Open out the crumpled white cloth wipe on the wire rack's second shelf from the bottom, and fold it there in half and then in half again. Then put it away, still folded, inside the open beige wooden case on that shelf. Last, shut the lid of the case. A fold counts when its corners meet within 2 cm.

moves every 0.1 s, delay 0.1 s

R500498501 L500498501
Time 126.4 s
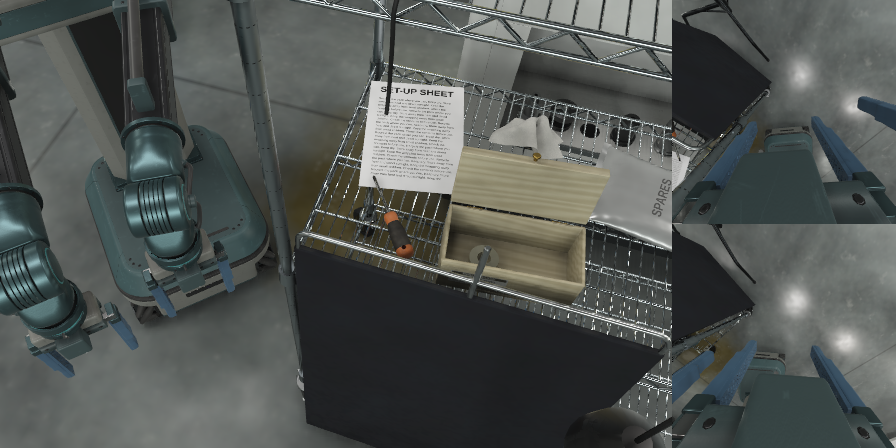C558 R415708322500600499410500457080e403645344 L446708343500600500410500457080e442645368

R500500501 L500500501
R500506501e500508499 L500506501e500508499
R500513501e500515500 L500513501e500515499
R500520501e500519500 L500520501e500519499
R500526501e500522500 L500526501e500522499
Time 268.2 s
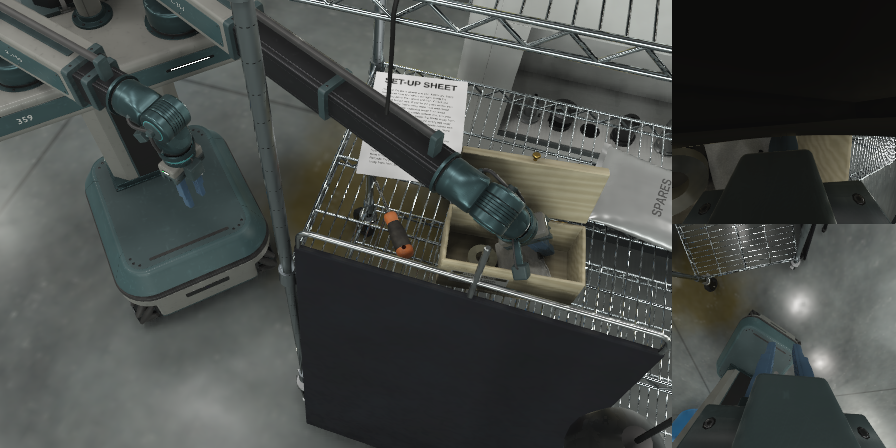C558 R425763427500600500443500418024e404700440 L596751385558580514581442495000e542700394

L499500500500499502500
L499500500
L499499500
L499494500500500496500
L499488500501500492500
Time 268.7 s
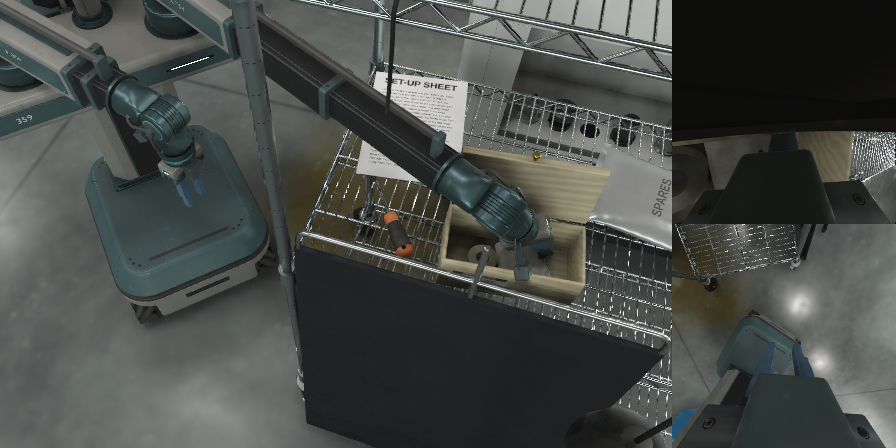C558 R425763427500600500443500418024e404700440 L596751385557581515582443496000e543700394

L497483499500501489500
L494482498498502489500
L488485498496503491500
L483490499494503494500
L482494501495502497500
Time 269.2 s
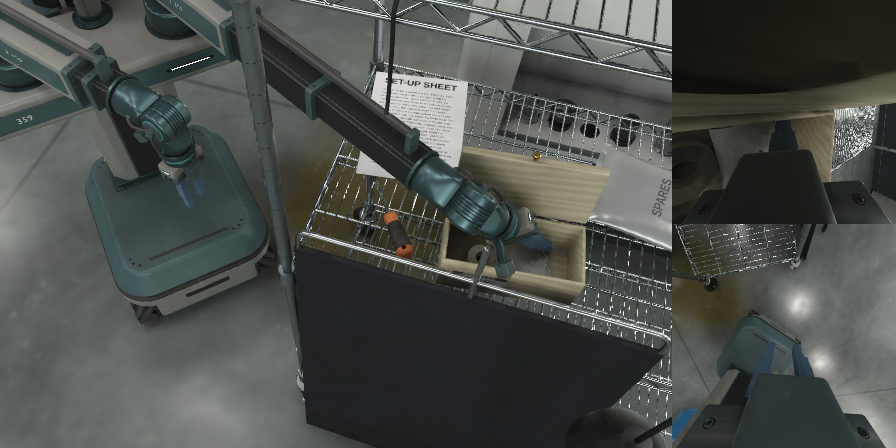C558 R425763427500600500443500418024e404700440 L593744384571570510571429496000e533700396

L485496501497501499500
L491497500498501499500
hold
hold
hold
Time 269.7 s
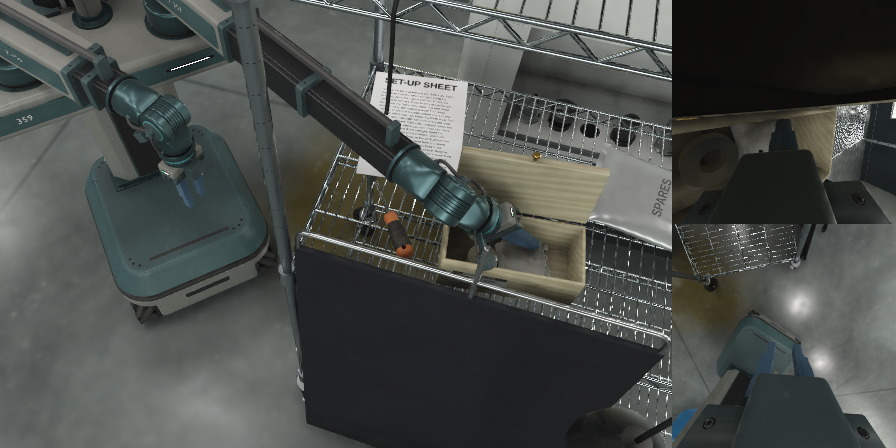C558 R425763427500600500443500418024e404700440 L588744384572569505569428498000e526700400

L502505501499497505500
L504512502497495509500
L504512502497495509500
L501509502497496508500
L500506501498498506500
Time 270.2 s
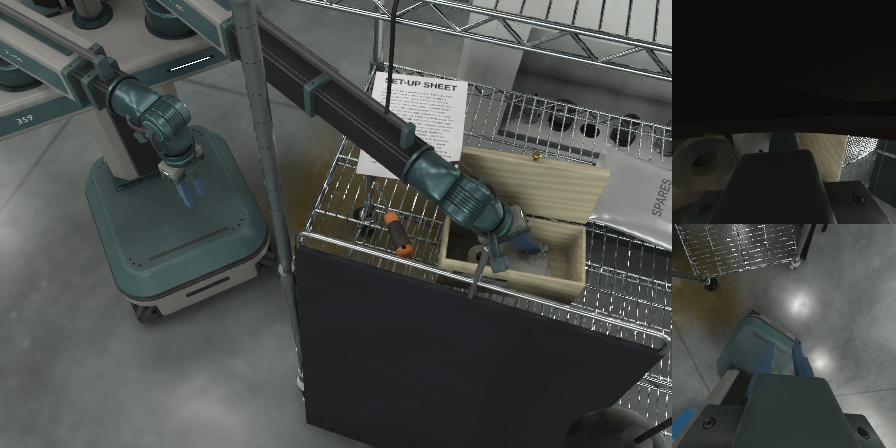C558 R425763427500600500443500418024e404700440 L589749384564577507577436505000e531700399

L500503500499500504500
L500501499501502502500
L501499499502504501500
L502499498502505500500
L503499497503505500500
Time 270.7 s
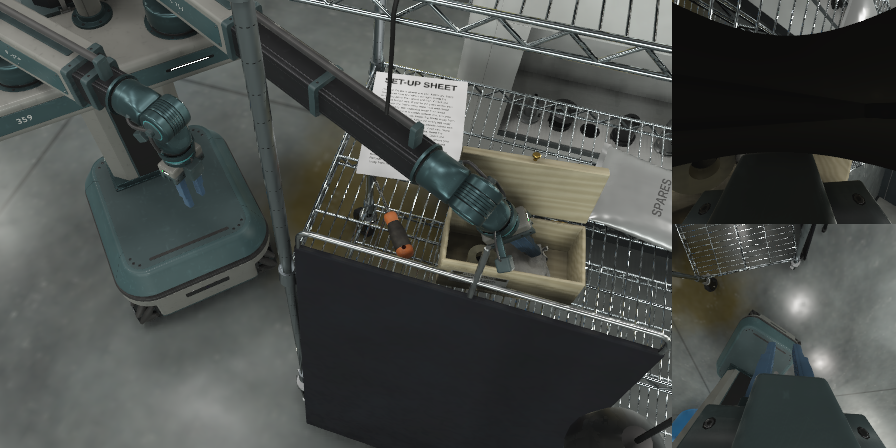C558 R425763427500600500443500418024e404700440 L590750384560580506580440502000e535700399

L503499497503505500500
L503499498503504500500
L502499499501503500500
L501498500
L500493501500500496500
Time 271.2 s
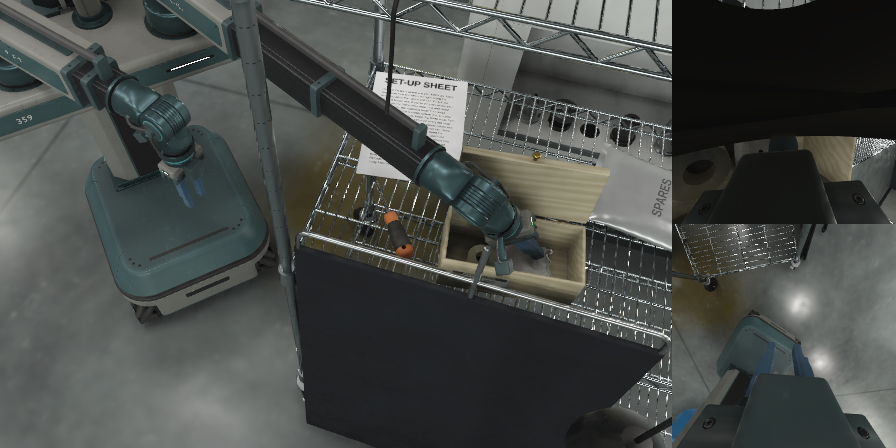C558 R425763427500600500443500418024e404700440 L591750383560580505580440494000e536700398

L499487501500499491500
L496481503499498488500
L494479505499497487500
L494483505498498491500
L494490504498498495500
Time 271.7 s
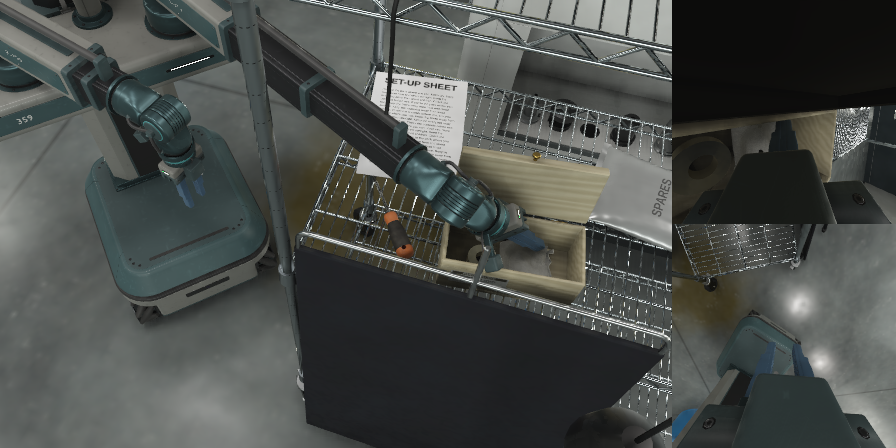C558 R425763427500600500443500418024e404700440 L590743384572569506569428497000e528700399

L496494503
L498496501500500499500
hold
hold
L502506497501500505500
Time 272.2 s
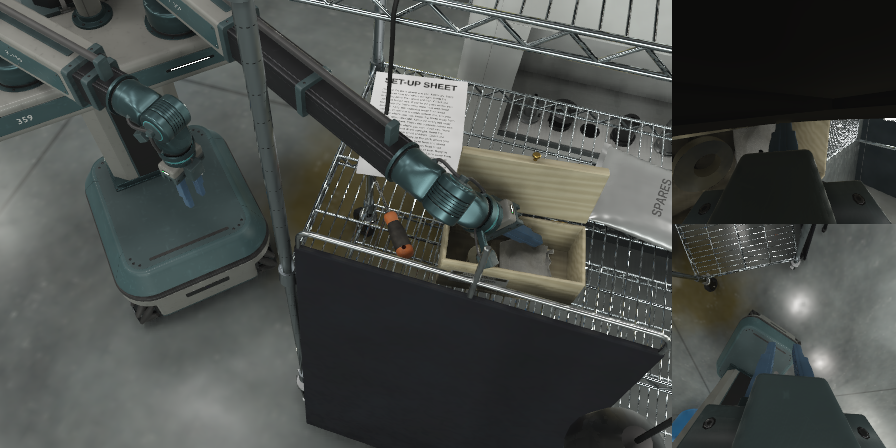C558 R425763427500600500443500418024e404700440 L589742385575566506566425499000e525700400

L504514495501499510500
L504516496500499512500
L501513498499500510500
L500509500499500508500
L499505500499500505500
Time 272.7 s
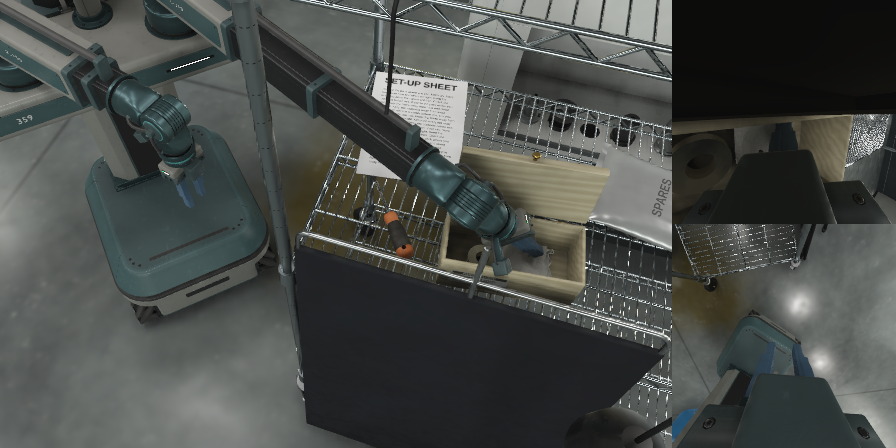C558 R425763427500600500443500418024e404700440 L590749383562578507578437499000e533700397

L499501501500500502500
L499499503501500501500
L500499504
L500498504501499500500
hold
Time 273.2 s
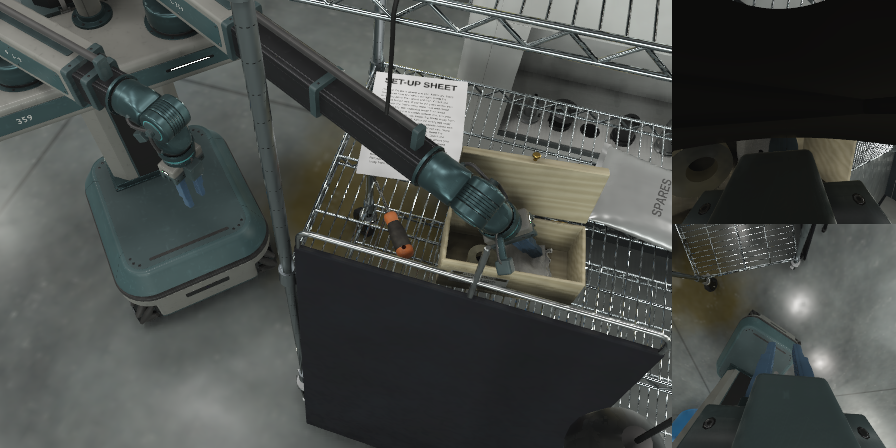C558 R425763427500600500443500418024e404700440 L590750384560580507580440499000e536700398

hold
L500493502500500496500
L499486502501500491500
L497480502500501488500
L495479502500501487500
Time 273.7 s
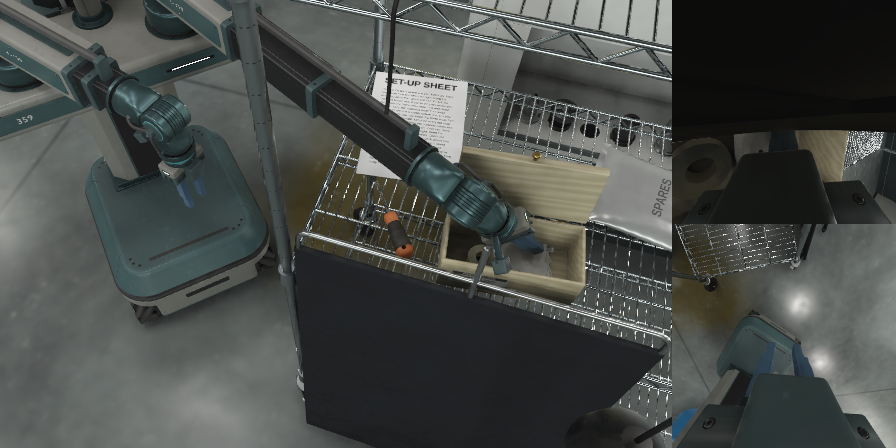C558 R425763427500600500443500418024e404700440 L590747384566574508575434499000e533700398

L495482503500500490500
L495488503500500494500
hold
hold
hold
